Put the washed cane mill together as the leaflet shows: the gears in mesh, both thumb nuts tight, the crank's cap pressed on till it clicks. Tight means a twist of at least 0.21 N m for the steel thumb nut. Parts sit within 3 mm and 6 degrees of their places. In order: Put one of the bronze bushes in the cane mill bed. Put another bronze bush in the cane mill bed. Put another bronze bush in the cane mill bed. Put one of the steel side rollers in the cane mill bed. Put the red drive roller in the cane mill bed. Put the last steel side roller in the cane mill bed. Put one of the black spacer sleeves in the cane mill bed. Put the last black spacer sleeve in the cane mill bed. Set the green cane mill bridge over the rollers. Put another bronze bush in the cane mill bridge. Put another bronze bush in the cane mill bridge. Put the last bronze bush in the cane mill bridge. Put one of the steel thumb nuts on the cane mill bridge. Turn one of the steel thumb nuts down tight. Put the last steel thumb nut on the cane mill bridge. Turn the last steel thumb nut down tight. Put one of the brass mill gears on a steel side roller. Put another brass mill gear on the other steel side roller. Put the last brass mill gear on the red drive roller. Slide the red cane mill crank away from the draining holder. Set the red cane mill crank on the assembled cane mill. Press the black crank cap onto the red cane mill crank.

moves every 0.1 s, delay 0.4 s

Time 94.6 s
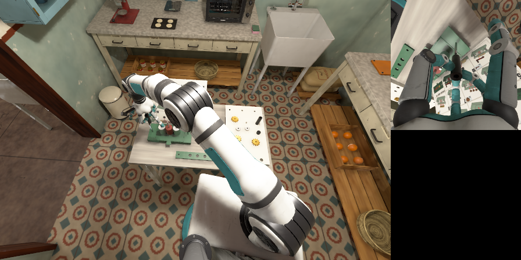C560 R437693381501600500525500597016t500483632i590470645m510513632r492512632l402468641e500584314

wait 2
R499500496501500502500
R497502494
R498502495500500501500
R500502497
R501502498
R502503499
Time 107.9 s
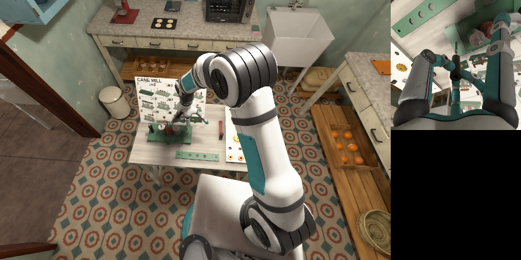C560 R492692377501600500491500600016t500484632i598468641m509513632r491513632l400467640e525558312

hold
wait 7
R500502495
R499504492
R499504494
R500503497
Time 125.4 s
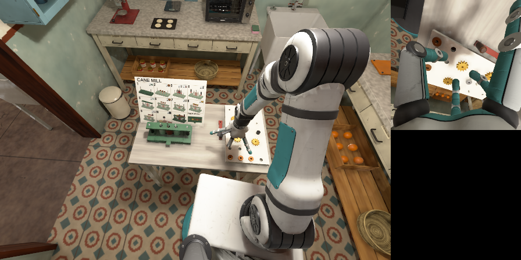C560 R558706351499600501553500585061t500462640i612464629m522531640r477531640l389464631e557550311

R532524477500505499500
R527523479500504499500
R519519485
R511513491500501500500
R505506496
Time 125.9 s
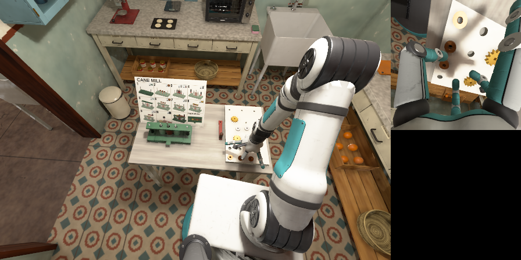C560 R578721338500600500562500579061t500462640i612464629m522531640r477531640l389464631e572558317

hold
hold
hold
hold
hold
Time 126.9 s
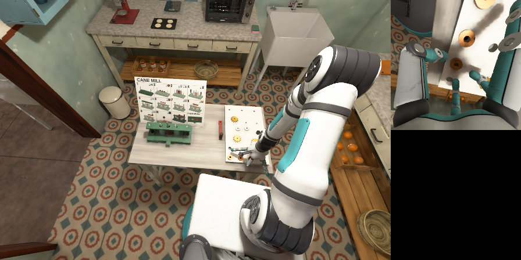C560 R584728334500600500564500577059t500463639i612464629m522530639r478530639l389464631e579565321

Rt500501500
Rt500502500
Rt500503500
Rt500501500m498497499r502498499
Rt500507497i496501504m495493496r505493496l501500501
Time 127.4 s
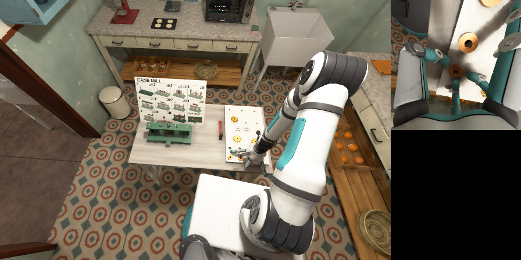C560 R583733334500600500564500577044t500468633i612464629m517524633r483523632l389464631e580569324

Rt500512493i494502505m492489493r508490493l504501504
R500500499t500500501i501500499m502502501r498502501l498499498
Ri503499497l497499497
Rt500493505m506508505r494508505
Rt500497501m503504502r498504502
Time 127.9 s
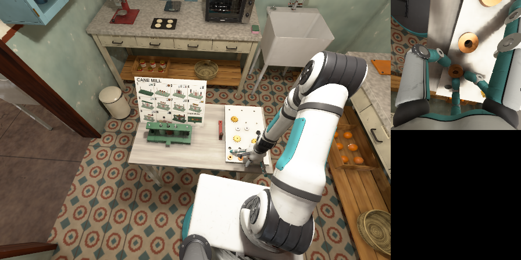C560 R583733334500600500564500577029t500476630i610464632m512518629r487517629l390464632e580570324

Rt500498501
Rt500504500m498497500r502497500
Rt500506500m497496500r503496500
hold
Rt500504500m497496500r503496500
Rt500503500m497496500r503496500
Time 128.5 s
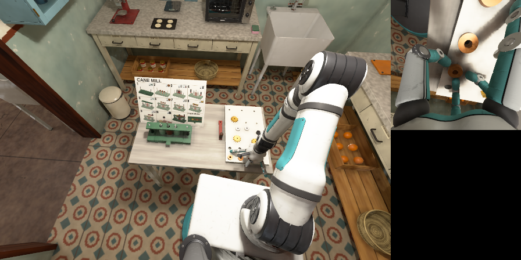C560 R583733335500600500564500577040t500472632i612464629m517523632r484523632l387463629e580570324

Rt500504500
Rt500501500m497496500r501499500
Rt500500499m499499499l501500501
Rt500503498i496501504m498498498r502497498l504502504
Rt500506496i494502505m497496496r504495496l506502505
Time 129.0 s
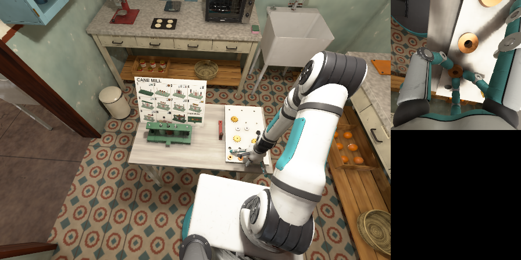C560 R583733335500600500564500577027t500479632i613464629m513517632r487517632l387463629e580570324

Ri494502505l506502505
Rt500506496i494502505m497495497l506502505
Ri494502505l506502505
R501497498t500505497m497496498l506502505
R501493498i494502505l506502504
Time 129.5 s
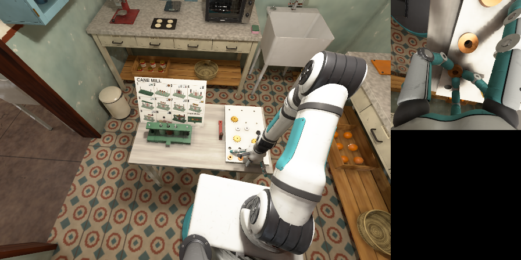C560 R583733334500600500564500577025t500480632i609465633m512516632r488516632l392465633e580570324

R500487498i494502505l505502503
R500480499i494502504m497496497l503501502
R497473500500499500500i496501503l505501503
R492466501500498500500
R482463505500495500500i498501501l503501502
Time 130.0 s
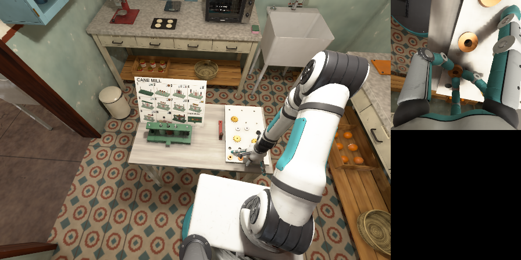C560 R583730334500600500564500577024t500480632i603467638m512516632r488516632l401468640e579567322

R469466510500490500500i500500499l502501501
R460470513500487500500
R456474515499487500500i497501501
R454478515499486500500i493502504l501500500
R453481516500485501500
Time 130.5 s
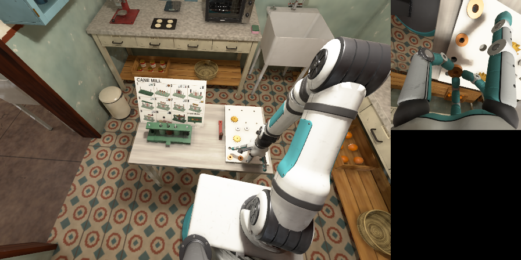C560 R577715336500600500559500581024t500480632i598468641m512516632r488516632l405469643e568552312

R453483516500485501500i494502503l502501501
R452484516500486501500l503501501
R452485516500485501500
R452486516500485501500
R451488516500485501500
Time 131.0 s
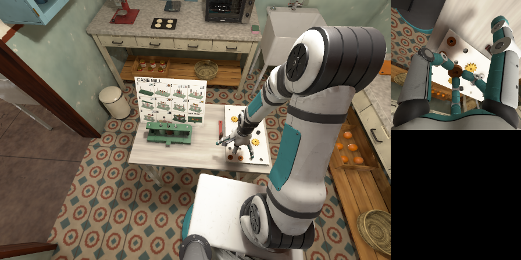C560 R549701346501600500532500595024t500480632i592470644m512516632r488516632l408470644e551545305

R451489516500485501500
R451490516500485501500
R451491516500485501500
R451492516500484501500
R451493516500484501500
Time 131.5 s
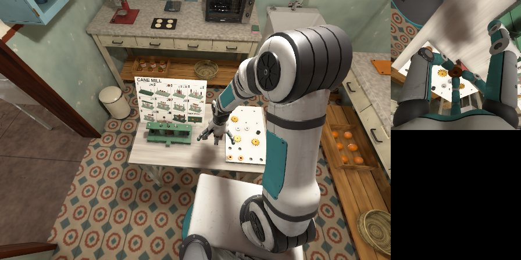C560 R522694356501600500504500600024t500480632i589471645m512516632r488516632l410471645e539546303

R451494516500485501500
R451495516500485501500
R450497516500485501500
R450499516501485501500
R451501516501485501500
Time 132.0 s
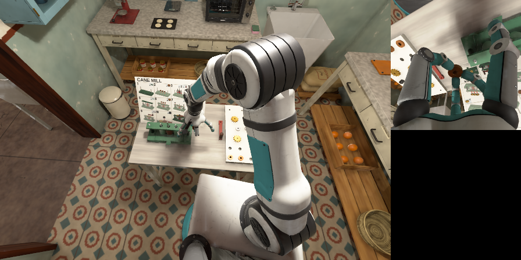C560 R494690365501600499474501597024t500480632i589471645m512516632r488516632l410471645e526551306

R451504516500485501500
R454510515500486500500
R460516513501487500500
R472518509501491501500
R486517504501495501500
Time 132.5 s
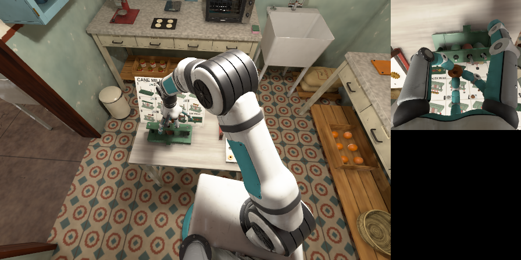C560 R469690374500600500449501586024t500480632i589471645m512516632r488516632l410471645e513564311

R496512501
hold
R501499499
R501498499500500501500
hold
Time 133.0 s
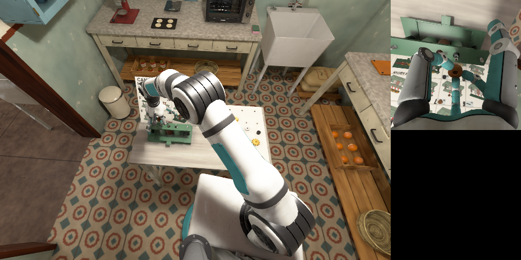C560 R452700380501600500435501576024t500480632i589471645m512516632r488516632l410471645e505578315

hold
hold
hold
hold
hold
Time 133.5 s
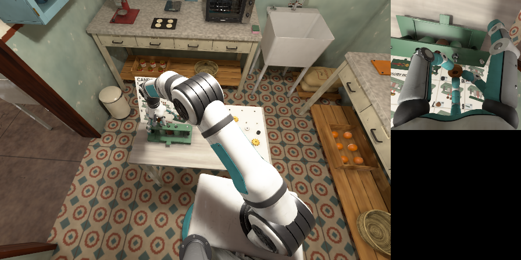C560 R452700380500600500435500576024t500480632i589471645m512516632r488516632l410471645e505578315

hold
R501498499
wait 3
R502501494
R503503490
R502503492
R501503497
R501504499
R501503499
R501503499
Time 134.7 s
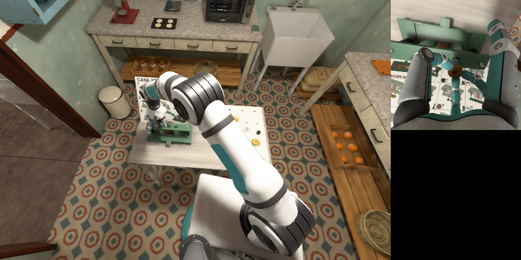C560 R453702378500600500435500576024t500480632i589471645m512516632r488516632l410471645e505577315

R501505498
R501510498
R501514499
R501513499
R501509499
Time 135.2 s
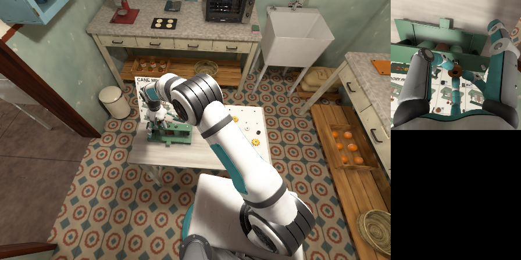C560 R453705378500600500435500576024t500480632i589471645m512516632r488516632l410471645e504579315

hold
R501500498
hold
hold
R501498499t500504498m497497498r502496498
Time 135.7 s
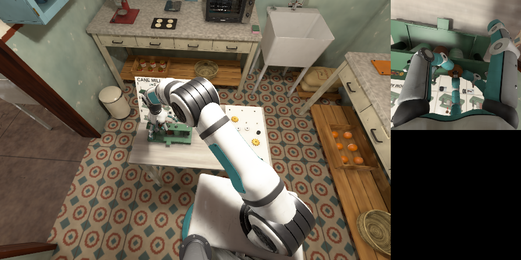C560 R453711378500600500435500576024t500480632i589471645m512516632r488516632l410471645e503583317

Rt500501499m499499499r501499499
Rt500499500m501500500r500501500
Rm501501500r500501500
Rt500499500
Rm500501500r499501500
R501498499t500497500m502502500r498503500
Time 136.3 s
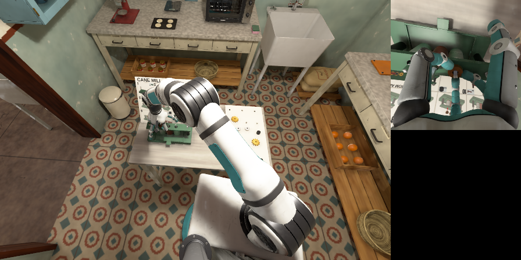C560 R453711378500600500435500576027t500479632i589471645m512517632r487517632l410471645e503583317

R501497499t500494500i508498496m504505500r496505500l492498496
R501491499i515495491l485495491
R502483498t500496500i516495490m502504500l484495490
R505474497500502500500i514495490l486495490
R511467495500504500500i510497492l491497493
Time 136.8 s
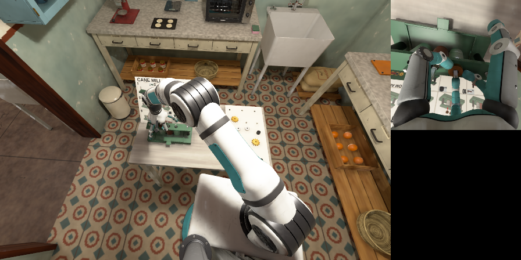C560 R453710378500600500435500576033t500476632i591471644m514519632r485520632l409470644e503583317

R524469490500508500500i507498494l494498495
R537476486500513500500l496499497
R545486483500516500500i502499498
R548495482500518500500
R548501481500518499500
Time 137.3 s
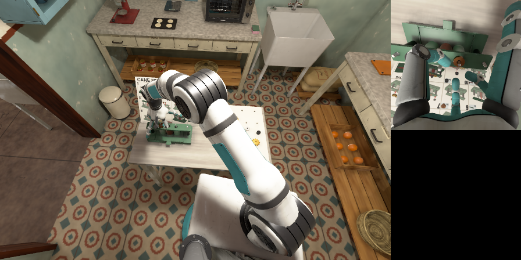C560 R459697376500600500440500580041t500472632i610464631m516523632r483523632l390464632e509570313

R549504481499518499500
R549507481499517500500
R549509482500517500500
R548511482500517499500
R547512481500517499500
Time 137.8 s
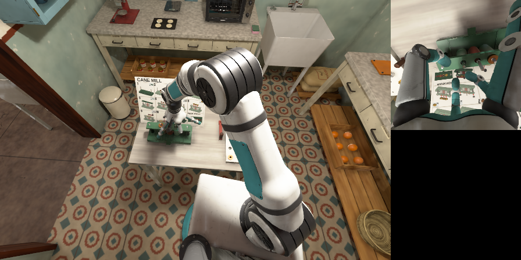C560 R484695366500600500470500595041t500472632i612463629m516523632r483523632l387464630e521556308

R547513481500517500500
R547514482500517500500
R547514482500517499500
R547515482500517499500
R547516482500517500500
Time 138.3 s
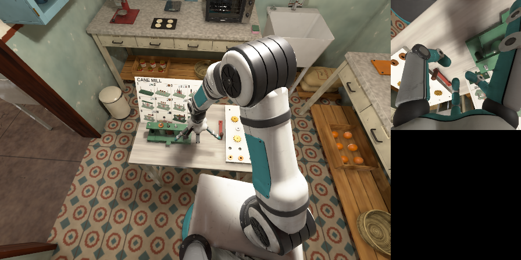C560 R511702356499600500503500600041t500472632i612463629m516523632r483523632l388464630e532551308

R547517482500517500500
R546518482500516499500
R545519482500516499500
R545519482500516499500
R545519483500516500500
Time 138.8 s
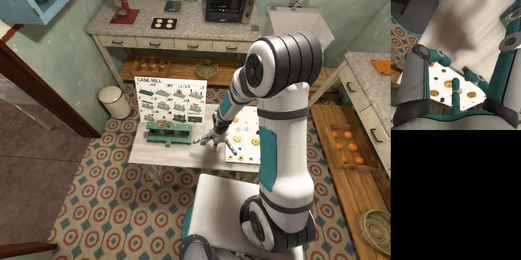C560 R536711347499600500536500593041t500472632i612463629m516523632r483523632l388464630e544552313

R542518484501515500500
R536517486501513499500
R526514489500509499500
R516509493500506500500
R508504497500503500500
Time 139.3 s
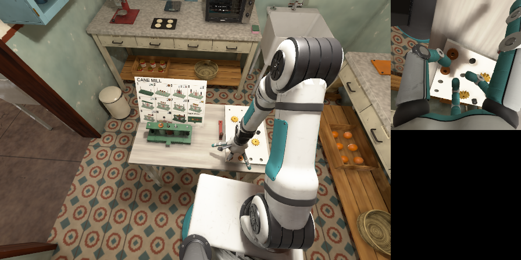C560 R561722338499600500563500578041t500472632i612463629m516523632r483523632l388464630e560559320

hold
hold
hold
hold
hold
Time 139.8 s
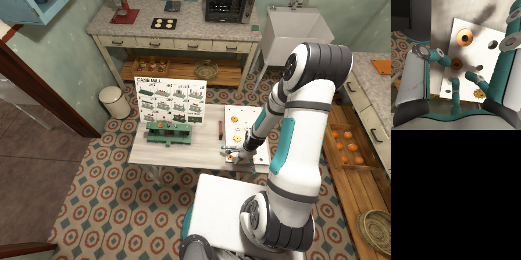C560 R569727335500600500570500571041t500472632i612463629m516523632r483523632l388464630e567563323

hold
R500500499
hold
hold
R501499499
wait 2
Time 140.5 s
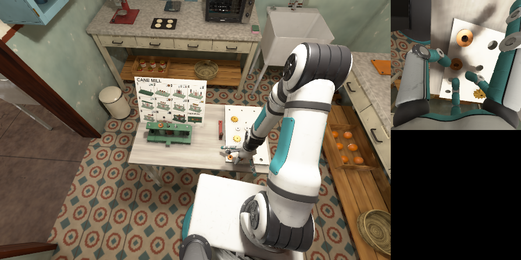C560 R569727335500600500570500571041t500472632i612463629m516523632r483523632l388464630e566563323

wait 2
R501507499
R502515500
R502515500
R501510499
R500505498
hold
Rm501500501r500501501
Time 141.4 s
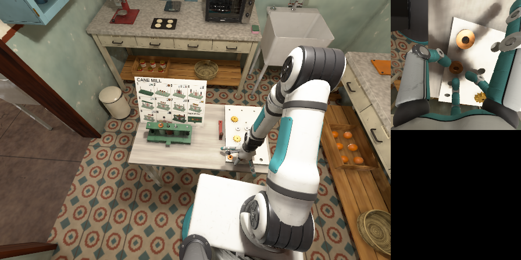C560 R569732335500600500570500571041t500472632i612463629m516523632r483523632l388464630e567568326

hold
Rt500502501m500499501r501499501
Rt500505500m497496500r503496500
Rt500505500
Rt500505500m497496500r503496500
Rt500504500m497496500r503496500
Rt500504500m497496500
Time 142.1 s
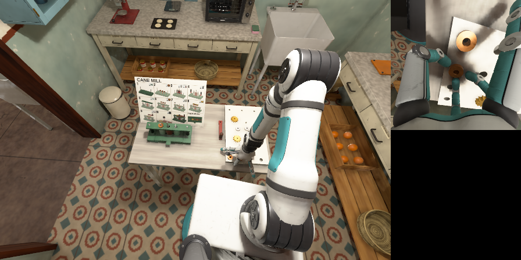C560 R569733335500600500570500571038t500474633i612463629m516522633r484522633l388464630e567569327

Rt500499500m499498500r503496500
Rt500500499r501500499
Rt500503498i498501502m498497498r502498498l501500501
Rt500507496i495502505m497496497r502497497l505501504
Rt500507496i494502505m497495496r503496497l506502506
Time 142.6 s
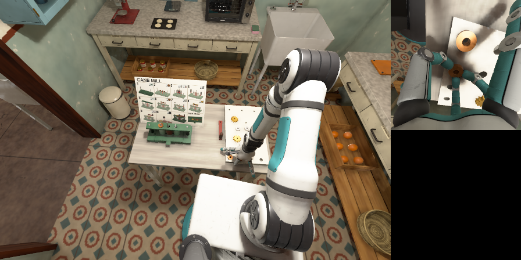C560 R569733335500600500570500571027t500478633i612463629m513517633r488516633l388464630e567569327

Ri494502505r503495497l506502505
Ri494502505m497495497l506502505
Ri494502505l506502505
Rt500504498i494502504m498496498r501498499l506502505
R501498499i494502504l506502504
R501495499i494502504l503501502
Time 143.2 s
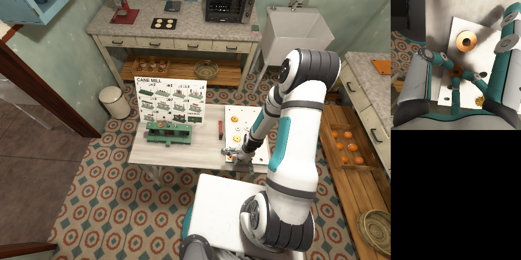C560 R569733335500600500570500571025t500480632i606466635m512517632r489516632l394465635e567569327

R501490499i493502504
R500483499i495502503l502501501
R500477500
R498468502i497501501
R494460506500499500500l503501502
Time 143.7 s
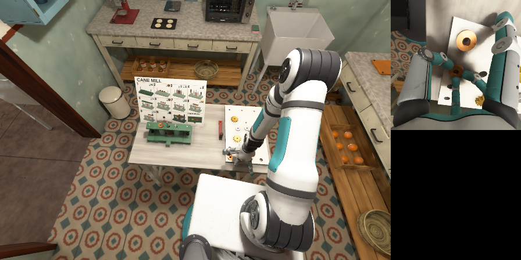C560 R569732335500600500570500571025t500479632i597468641m512517632r488516632l401468641e567567326

R484459513500496500500
R475462520500495500500t500505497i498501501r502497498l503501501
R468469524500494500500t500506496m497495497r503496497l501500500
R464475526500493500500m497494497l501500500
R461479526500492501500t500506496l503501501
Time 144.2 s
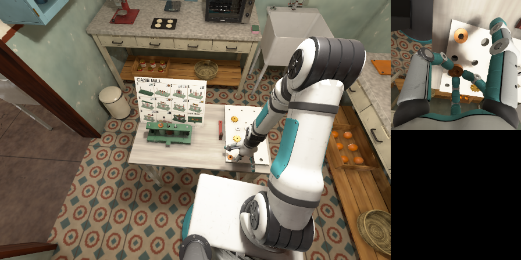C560 R566715338500600500569500572025t500479632i591471644m512517632r488516632l404469642e562552313

R459482526500492501500i499500500
R458485525500491501500l504501502
R457487524500491501500
R456489522500491500500
R455491521500491500500
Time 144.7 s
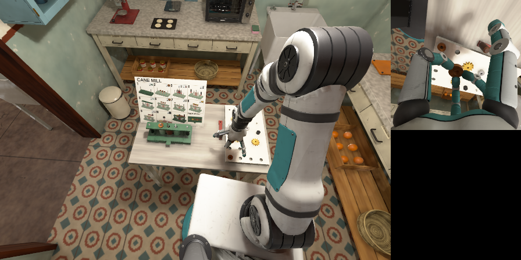C560 R547701352500600500559500581025t500480632i590471645m512517632r488516632l408470644e549546307

R454492520500491501500
R453493519500491501500
R452494518500491501500
R452495516500490501500
R451496514501490501500
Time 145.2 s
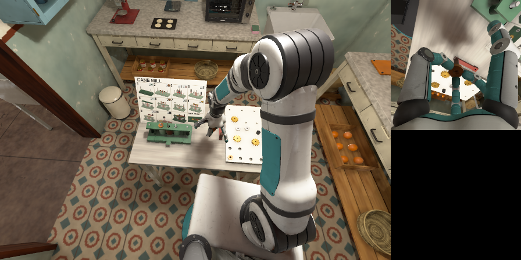C560 R522695365501600500544500590025t500480632i589471645m512517632r488516632l411471645e537550308

R451497512501491501500
R450499510500491500500
R451500508500490500500
R454501505500491501500
R459501503500492501500
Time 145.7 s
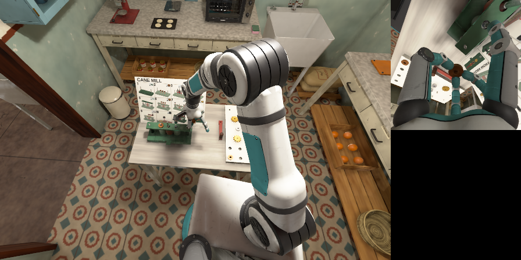C560 R491692376500600500525500597025t500480632i589471645m512517632r488516632l411471645e525557311

R470502501501494501500
R482502499501496501500
R492501498m498493496r502496498
hold
hold
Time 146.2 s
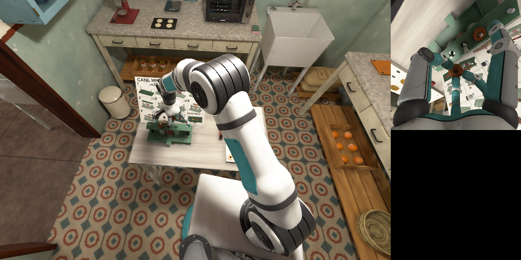C560 R468694379501600500509500600025t500480632i589471645m512517632r488516632l411471645e513567313

hold
R501498499
hold
hold
R501498499
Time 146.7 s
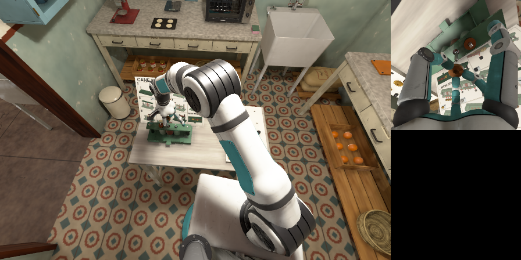C560 R465694379500600500508500600025t500479632i589471645m513516632r489516632l411471645e512568313

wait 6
R498501495
R496504492
R497505494
R499503497
R501502499
R501503499
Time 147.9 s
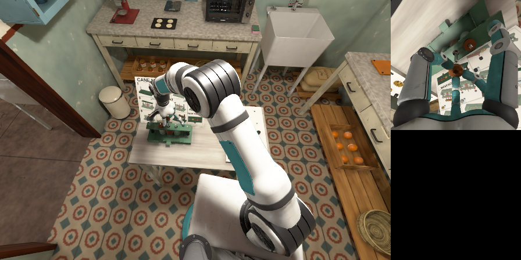C560 R464696377500600500508500600025t500479632i589471645m513516632r489516632l411471645e511568313

R501505498
R501507498m496494496
R501513499
R501519499
R501520499
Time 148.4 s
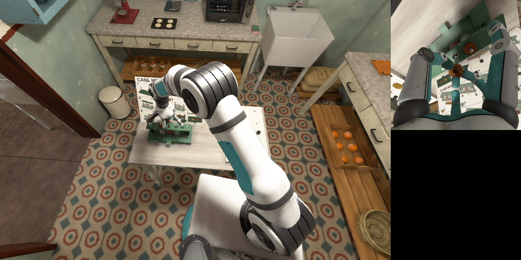C560 R464698377500600500508500600025t500479632i589471645m513516632r489516632l411471645e511570314

R501519498
R501514498
R501509499
R501504499
hold
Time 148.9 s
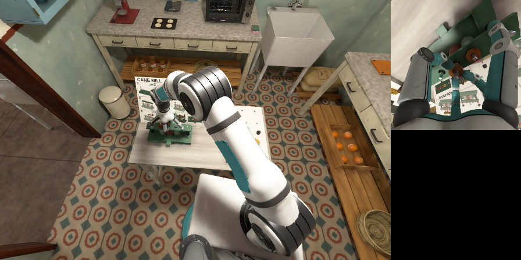C560 R464709377500600500508500600025t500480632i589471645m512517632r488516632l411471645e509576316

hold
Rt500505497m498495497r502497499
R501498499t500502499m499498499r501499500
Rt500499500m500501500r500500499
Rr500500499
Rt500499499m501501499r499501499
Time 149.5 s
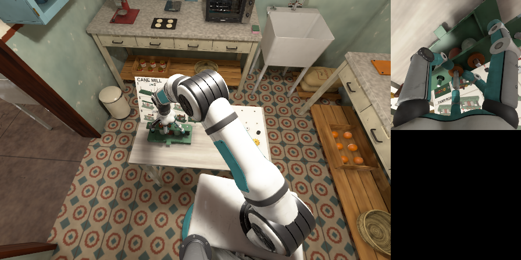C560 R464711377500600500508500600025t500479632i589471645m512517632r488516632l411470645e508578317

hold
Rt500497500i502499499m502502500r497503500l498500499
R500497499t500493500i508498496m504505500r496506500l490497495
R500491499t500494501i514496493l488497494
R502484499i517495490l484495490
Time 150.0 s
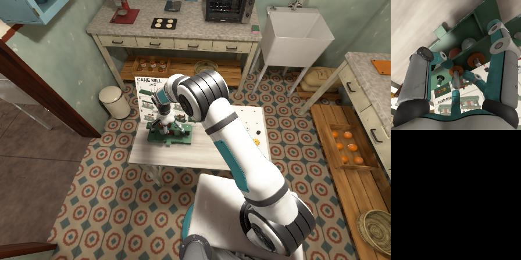C560 R464711377500600500508500600028t500478632i589471645m513518632r488517632l411470645e508577317

R507477498i514496490
R513473499i507498494r499501501
R527478498i504499497l495499496
R541487496i505498495l496499496
R548496493i506498494l496499496
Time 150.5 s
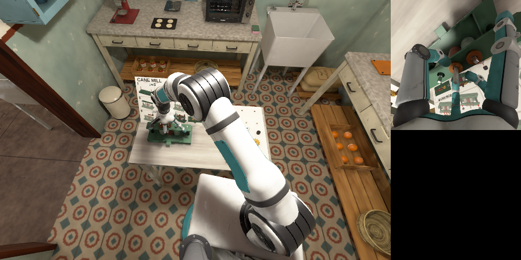C560 R465705377500600500508500600041t500471633i607465635m517523632r484523632l395466636e510573315

R550503490i504499496l496499496
R550507487500501500500
R549510485500503499500
R548512483500505499500
R547513481500508500500
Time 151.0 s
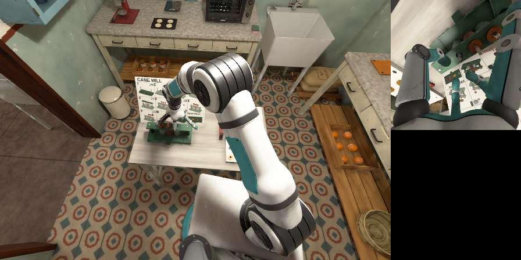C560 R486699375500600500508500600042t500471633i612464630m517523632r483523633l393465634e521562314

R546514480500510500500l498499498
R545515478500511499500
R543516476500513499500
R542516475500515500500
R542516474500515500500
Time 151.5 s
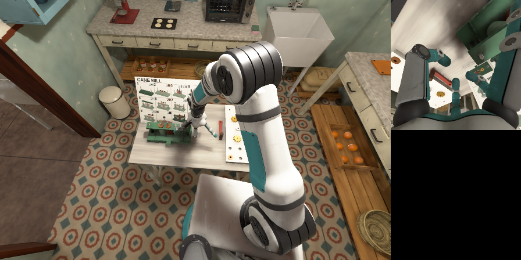C560 R512707366499600500520500598042t500471633i613464629m517523632r483523633l392465633e532558315

R542517472500515500500
R540517471500516499500
R538517470500517499500
R534517471500516500500
R529515474500514500500
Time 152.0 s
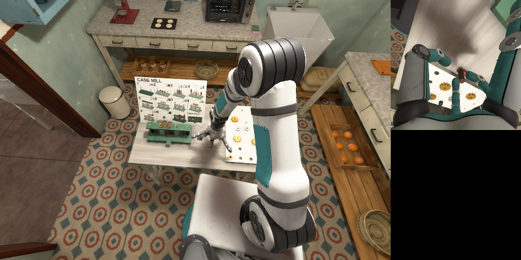C560 R536717352499600500546500589042t500471633i613464629m517523632r483523633l392465634e543558318

R521512480500510500500
R513508487500506500500
R506504493500503500500
R502501497
hold
